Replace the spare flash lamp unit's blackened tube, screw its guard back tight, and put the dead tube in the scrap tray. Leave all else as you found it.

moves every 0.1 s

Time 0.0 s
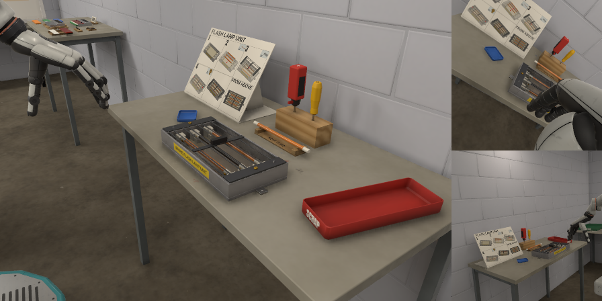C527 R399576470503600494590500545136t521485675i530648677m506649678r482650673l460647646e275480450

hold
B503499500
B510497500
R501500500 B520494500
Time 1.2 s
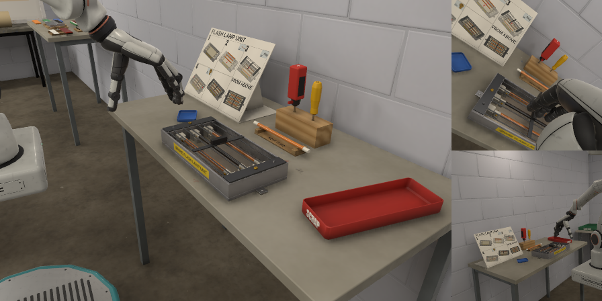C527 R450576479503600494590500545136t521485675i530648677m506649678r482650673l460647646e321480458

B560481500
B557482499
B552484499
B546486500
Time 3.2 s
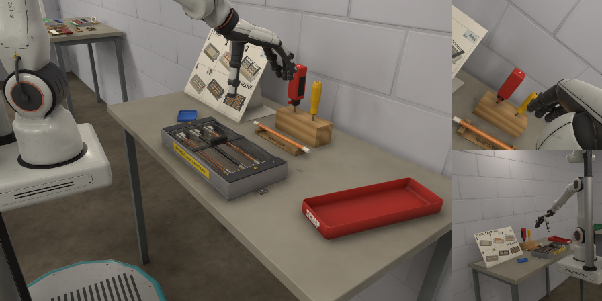C527 R524569498520598505586480548136t521484675i530649677m506649678r482650673l460647646e389477465

R557502516506498490500
R557507517506499490500
R556509517505499490500
R553508517505499490500
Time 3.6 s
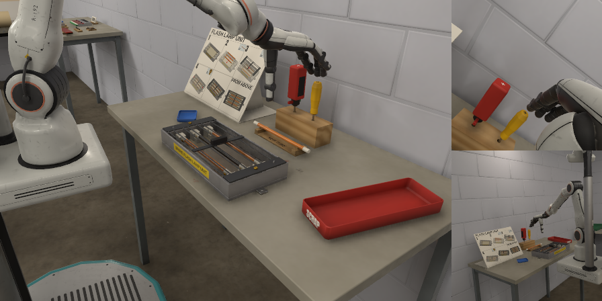C527 R549573506531594512581467549136t521484675i530649677m506649678r482650673l460647646e411481467

R551509516506499490500
R549509515505499490500
R539506512504499491500
R525503508504500493500
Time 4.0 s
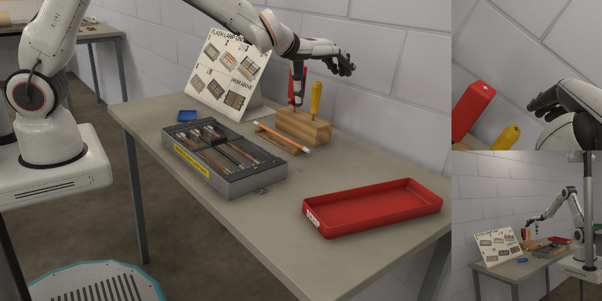C527 R569577513540590519576456548136t521484675i530649677m506649678r482650673l460647646e429489469

R512500504
hold
R500498500
hold
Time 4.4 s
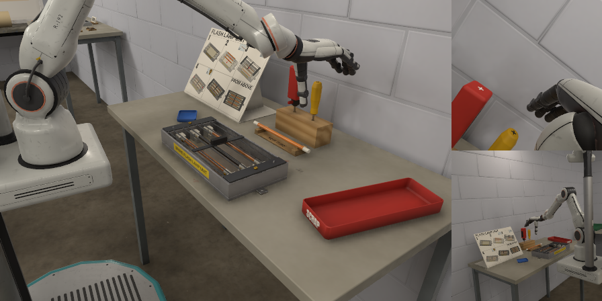C527 R571577514543588520575453547136t521484675i530649677m506649678r482650673l460647646e432490469

hold
hold
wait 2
R498498499
hold
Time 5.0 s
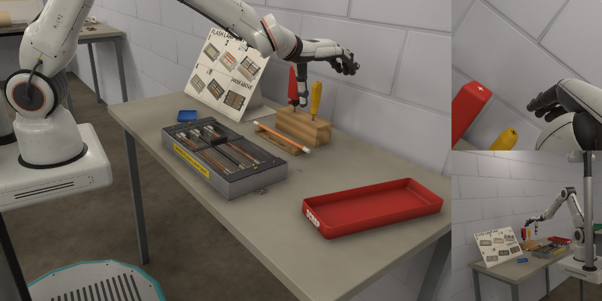C527 R571576514543588520575453547136t521484675i530649677m506649678r482650673l460647646e432490469

hold
hold
R493504513500499500500
R487509526
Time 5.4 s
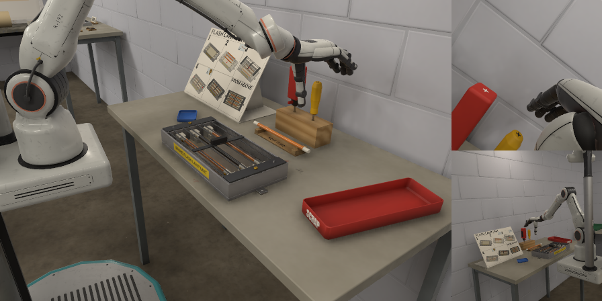C527 R569578517542588521575453547136t521484675i530649677m506649678r482650673l460647646e432490470

R482514538499499500500
R480516543
R482517543500499500500
R486515539
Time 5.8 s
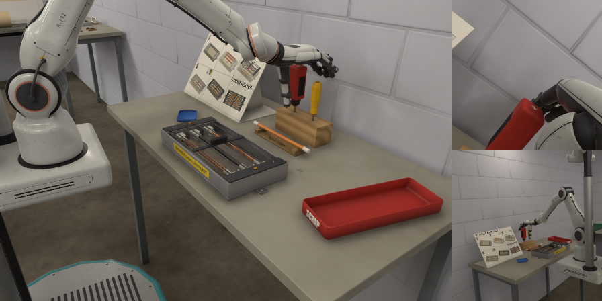C527 R561585535542588520574453548136t521484675i530649677m506649678r482650673l460647646e430490476

R496509527500499500500
R504503518
R508499510
R507499506
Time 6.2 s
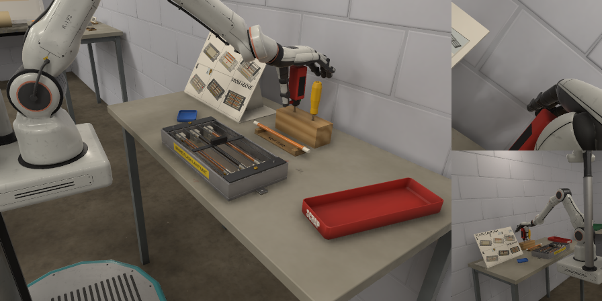C527 R563587543542589520574454549136t521484675i530649677m506649678r482650673l460647646e433492480

R507498504
R507499504
Rt500503501
hold
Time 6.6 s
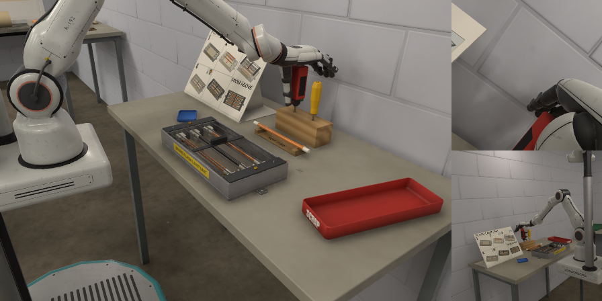C527 R565587545542589520574454549136t521483675i530649677m506649678r482650673l460647646e435494481

Rt500502501
R499498499
R494498496
R489499493
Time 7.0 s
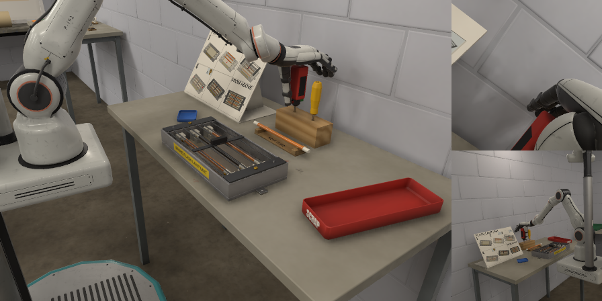C527 R564587543542588521574453549136t522485675i530649677m506649678r482650673l460647646e434493480

R488499492
R490500493t500499500
R494500496
hold
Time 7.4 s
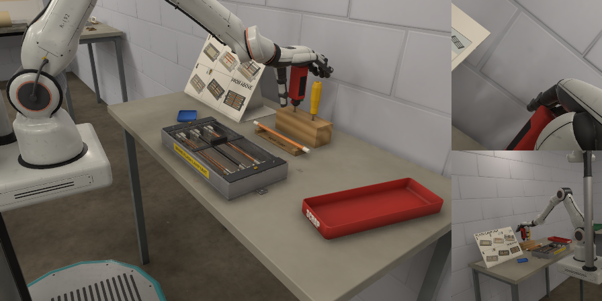C527 R561587541542588521574453549136t521484675i530649677m506649678r482650673l460647646e431491479

hold
R498499500498499503500t500505502i500498501m500497500r500497500l500498501
R496499500496499507500t500510501i500492501m500492500r500492500l500494503
R496499500495500508500t500513501i500488501m500488500r500488500l500492504
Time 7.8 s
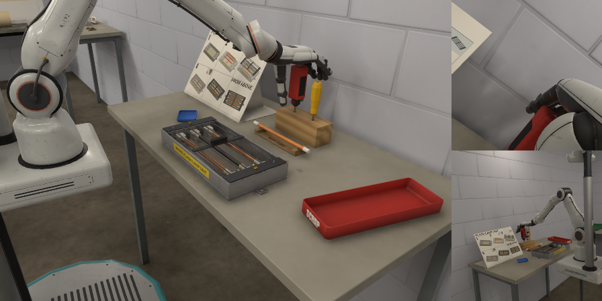C527 R560587541536592517576460551129t522492677i530640679m506644678r482644673l460643648e431491479

R497498499495500507500t500512500i500491500m500488500r500488500
R498498499496500506500t500512500i500496498m500488500r500488500
R498499498496500505500t499512500i500494499m500488500r500488500l500497502
R498499499496500505500t500513500i500490500m500488500r500488500l500496502
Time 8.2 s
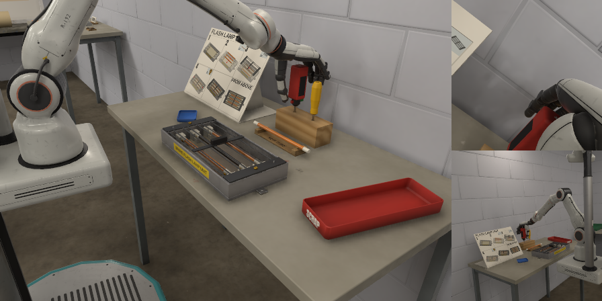C527 R558587541528595511579471554101t521507677i530631678m506628678r482628673l460638651e432491480

R497499499496500506500t500512500i500489500m500488500r500488500l501496502
R497499500496500507500t500510500i500489500m500488500r500488500l501493503
R497499499495500508500t500509500i500489500m500488500r500488500l501492503
R497499499494500509500t500509500i500489500m500488500r500489500l500490503
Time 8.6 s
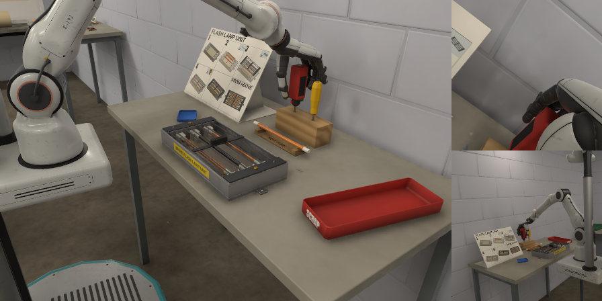C527 R557588540517599505582484555073t521520677i530616678m506612678r482612673l461629654e433492481

R497500498493500509500t500508500i500489500m500495500r500495500l500489501
R497500499494500507500t500501500i500495500m500496500r500496500l500488500
R498500499495500505500t500501500i500495500l500490499
Ri500498500l500491500
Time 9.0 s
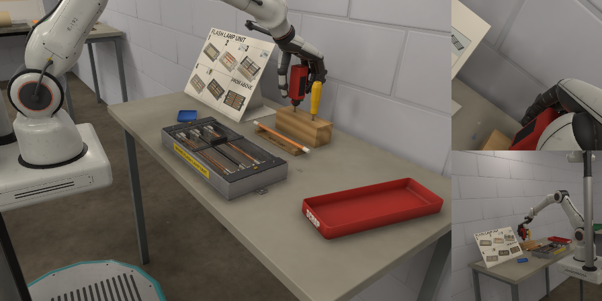C527 R556588540507600496583496556061t521525677i530608678m506607678r482607673l461614655e436495483

R499499499t500508499i500495499m500498499
R498499499500500500500t500502500i500499500m500499500
R499499499
hold
Rm500501500
Rt500504500i500495500m500496500r500495500l500496500
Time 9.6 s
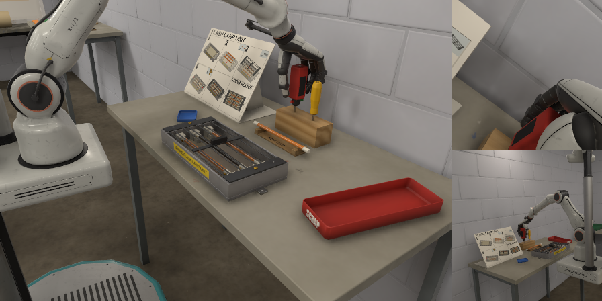C527 R556588540507600496583497556058t521527677i530606678m506606678r482607673l461610655e437495483

Rt500510500i500489500m500490500r500490500l500491500
Rt500512500i500487500m500488500r500488500l500489500
Rt500511500i500488500m500488500r500488500l500489500
Rt500503499i500498499m500501500r500496500l500495500
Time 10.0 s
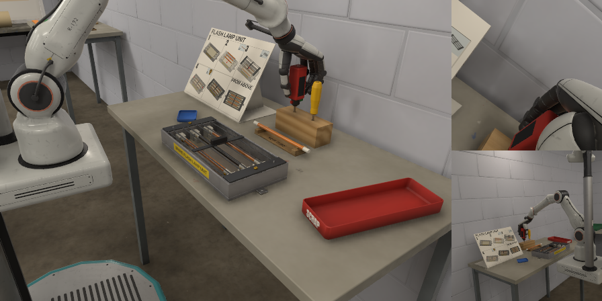C527 R556588540507600496583497556039t521536677i530596679m506596679r482594673l461598655e437495483

Rt502517495i500492497m500499498
Rt503531489i500486494m500496496
Rt503533489i499482495m500492497
Rt503532490i499478494m500488497r500498500l500499500
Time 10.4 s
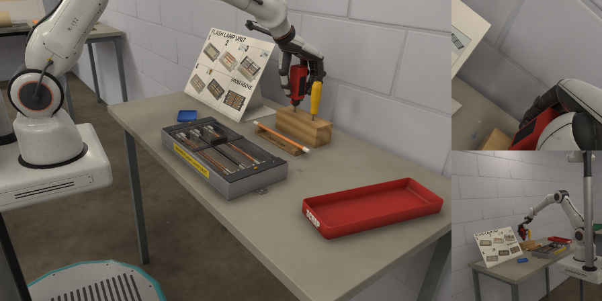C527 R556588540506600496583497556036t522541675i530598678m506598677r482594673l461596655e437495483

Ri499477494r500497500l500497500
hold
hold
R499489500
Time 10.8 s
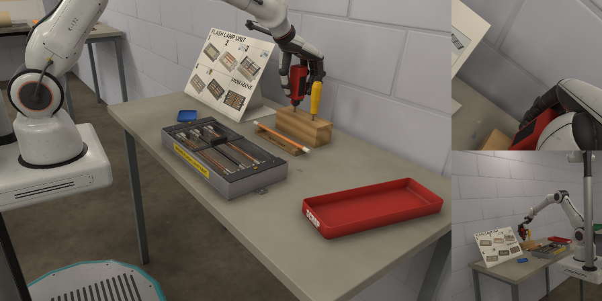C527 R556588540507600496583497556036t522540676i530597678m506597678r482591673l461593655e437495483

R499478500
R499466499
R498459499
R492455498
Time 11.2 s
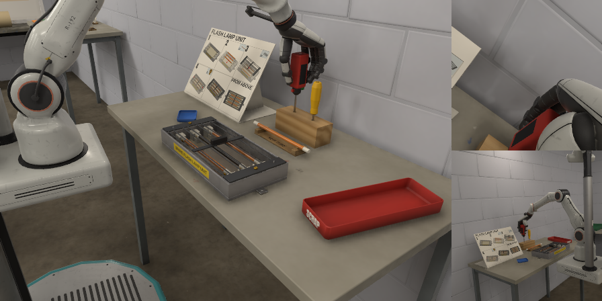C527 R556576540507600496583497556036t522540676i530596678m505597678r482591673l461593655e434493482

R484457497
R469472493
R456490490
R448498489500501501500
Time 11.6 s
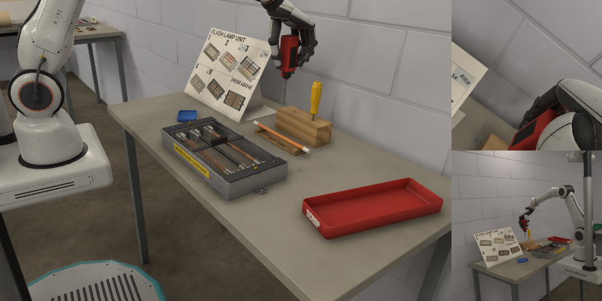C527 R543565537507600497583496556036t522540676i530596678m505597678r482591673l461593655e421485478

R446499490
R446500490
R447501491
R447502491
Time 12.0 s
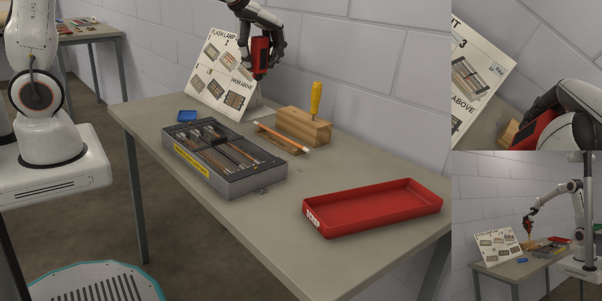C527 R520565532508600497584495555036t522540676i530596678m505597678r482591673l461593655e400478471

R447502490
R448500490
R449499491
R448499491
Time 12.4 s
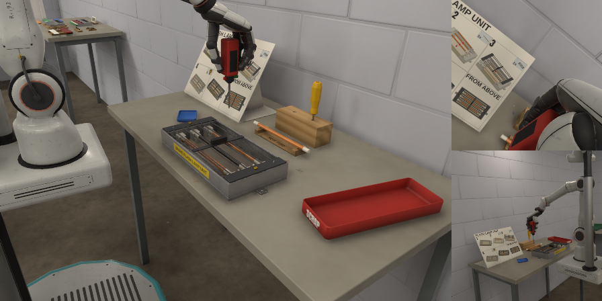C527 R498566528508600497584495555036t522540676i530596678m505597678r482591673l461593655e380477463

R450500491499500502500
R451502490
R455504491
R464504493
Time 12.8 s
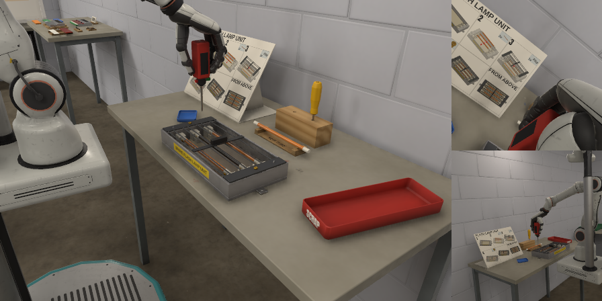C527 R477567524507600497584496554036t522540676i530596678m505597678r482591673l461593655e362481453

R475503495
R487502497
R496501499500500501500
hold
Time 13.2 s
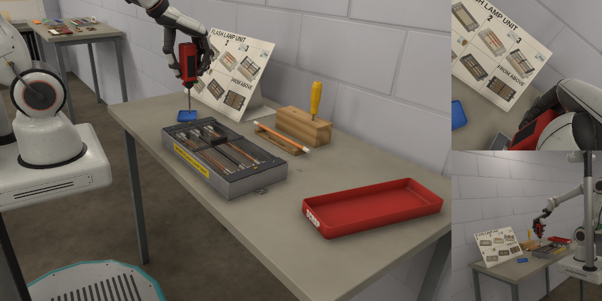C527 R470568523507600497584496554036t522540676i530596678m505597678r482591673l461593655e356483449

Rm501488496
R500498500499500501500
hold
hold
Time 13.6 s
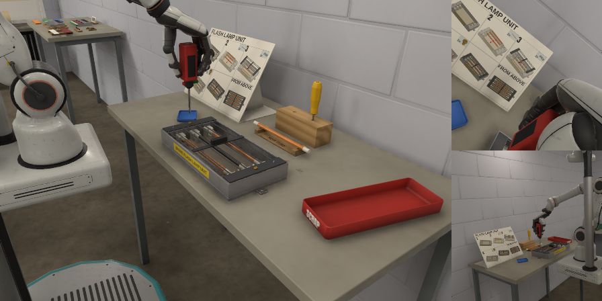C527 R470568523506600496584497554036t522540676i530596678m506597678r482591673l461593655e357483449

R500499499
hold
R499505500500500499500
R498516501499500499500
R498520501499500499500
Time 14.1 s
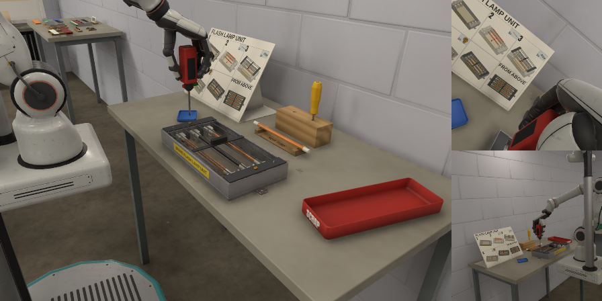C527 R470571523507600495584497554036t522540676i530596678m506597678r482591673l461593655e357483449

R499514500
R500508499
R500505499
R500504499
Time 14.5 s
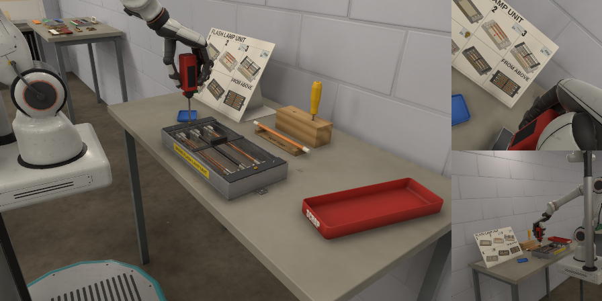C527 R470576523508600495584496554036t522540676i530596678m506597678r482591673l461593655e358482449

hold
hold
hold
hold
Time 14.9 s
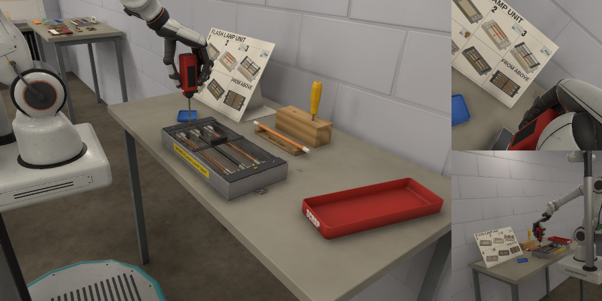C527 R470576523508600495584496554036t522540676i530596678m506597678r482591673l461593655e359482449

hold
R500505499
R500506499
hold
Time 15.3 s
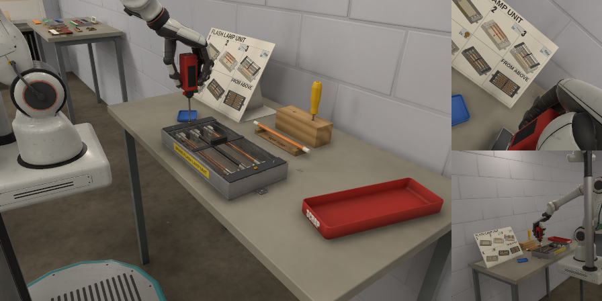C527 R470576523508600495584496554036t522540676i530596678m506597678r482591673l461593655e359482449

R499507499
hold
R499507499
hold
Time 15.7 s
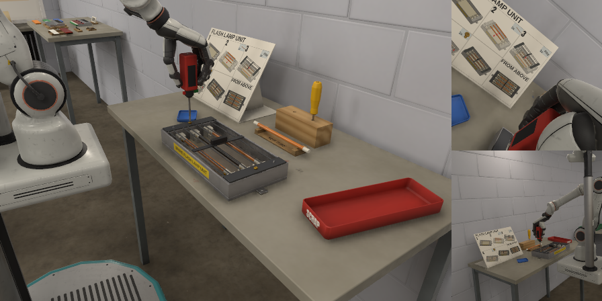C527 R470576523508600495584496554036t522540676i530596678m506597678r482591673l461593655e359482449

R499507499
hold
R499507499
Rt503531490m500487495
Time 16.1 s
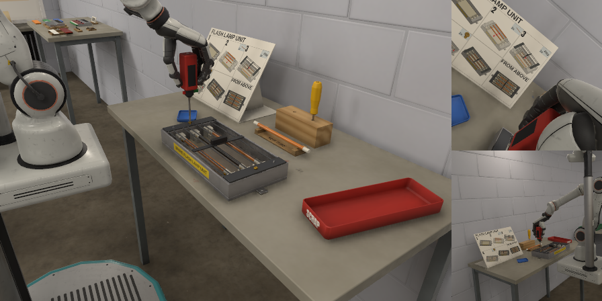C527 R470575523508600495584496554036t522540676i530596678m506597678r482591673l461593655e359482449

R499507499
hold
R499507499
hold
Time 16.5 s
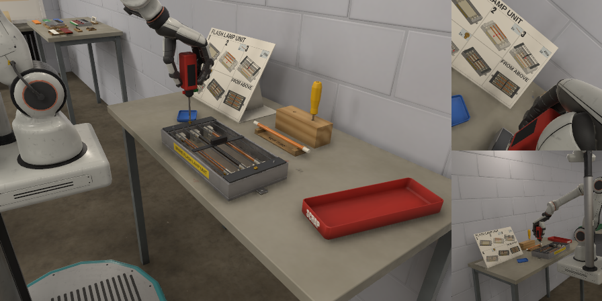C527 R470575523508600495584496554036t522540676i530596678m506596678r482591673l461593655e358482449

hold
R499507499
hold
R500507499
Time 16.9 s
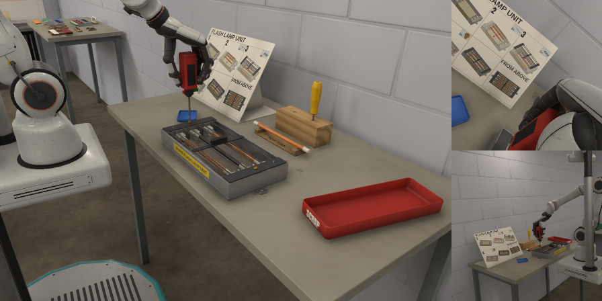C527 R470575523508600495584496554036t522540676i530596678m506596678r482591673l461593655e358483449

hold
R499507498
hold
R499507499
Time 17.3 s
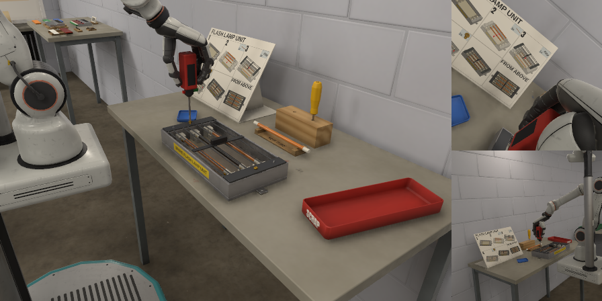C527 R470575523508600495584496554036t522540676i530596678m506596678r482591673l461593655e358483449

hold
hold
hold
hold
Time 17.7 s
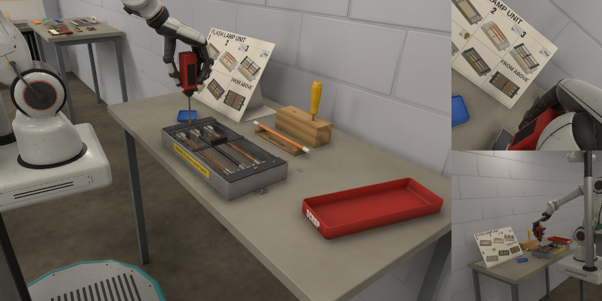C527 R470575523508600495584496554036t522540676i530596678m506596678r482591673l461593655e358483449

hold
hold
hold
hold
